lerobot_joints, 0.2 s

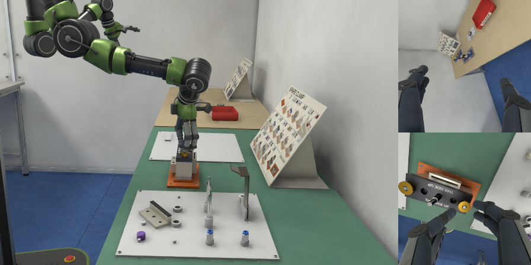R joints 21 23 59 34 -102 61, 552 -333 927, 0 0 -100, 17 -99 0, 30, tips 0 -24 145, 12 23 146, -12 23 147. L joints 35 -4 130 0 -106 0, 469 490 1189, 71 50 -50, -41 -28 -87, 126, tips 0 75 145, 12 -74 147, -12 -74 147. Torso joints 825. Base. Camera 297 -1366 1282, 27 92 -28, 96 -27 4
{"right_j1.pos": 20.5, "right_j2.pos": 23.2, "right_j3.pos": 58.7, "right_j4.pos": 34.4, "right_j5.pos": -102.3, "right_j6.pos": 61.1, "right_grip.pos": 24, "right_thumb_x.pos": 0.0, "right_thumb_y.pos": -24.0, "right_thumb_z.pos": 144.9, "right_index_x.pos": 11.5, "right_index_y.pos": 23.4, "right_index_z.pos": 146.3, "right_middle_x.pos": -11.5, "right_middle_y.pos": 23.3, "right_middle_z.pos": 146.7, "left_j1.pos": 34.9, "left_j2.pos": -3.8, "left_j3.pos": 129.9, "left_j4.pos": 0.0, "left_j5.pos": -105.7, "left_j6.pos": 0.0, "left_grip.pos": 100, "left_thumb_x.pos": 0.0, "left_thumb_y.pos": 75.2, "left_thumb_z.pos": 145.4, "left_index_x.pos": 11.5, "left_index_y.pos": -74.1, "left_index_z.pos": 146.5, "left_middle_x.pos": -11.5, "left_middle_y.pos": -74.1, "left_middle_z.pos": 146.5, "t1.pos": 825.4, "forward.pos": 0.0, "left.pos": 0.0, "turn_left.pos": 0.0}

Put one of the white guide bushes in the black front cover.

{"right_j1.pos": 20.5, "right_j2.pos": 23.0, "right_j3.pos": 59.9, "right_j4.pos": 34.5, "right_j5.pos": -103.3, "right_j6.pos": 61.7, "right_grip.pos": 24, "right_thumb_x.pos": 0.0, "right_thumb_y.pos": -23.9, "right_thumb_z.pos": 145.0, "right_index_x.pos": 11.5, "right_index_y.pos": 23.7, "right_index_z.pos": 146.2, "right_middle_x.pos": -11.5, "right_middle_y.pos": 22.6, "right_middle_z.pos": 146.7, "left_j1.pos": 34.9, "left_j2.pos": -3.8, "left_j3.pos": 129.9, "left_j4.pos": 0.0, "left_j5.pos": -105.7, "left_j6.pos": 0.0, "left_grip.pos": 100, "left_thumb_x.pos": 0.0, "left_thumb_y.pos": 75.2, "left_thumb_z.pos": 145.4, "left_index_x.pos": 11.5, "left_index_y.pos": -74.1, "left_index_z.pos": 146.5, "left_middle_x.pos": -11.5, "left_middle_y.pos": -74.1, "left_middle_z.pos": 146.5, "t1.pos": 825.4, "forward.pos": 0.1, "left.pos": -0.1, "turn_left.pos": 0.0}
